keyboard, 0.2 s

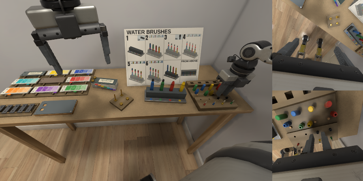R 407 384 367, 0 100 0, 100 0 6, 22. L -135 156 256, 0 100 0, 91 0 41, 110. Camera 448, 0 71 71, 100 0 0

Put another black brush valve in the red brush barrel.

R> f17
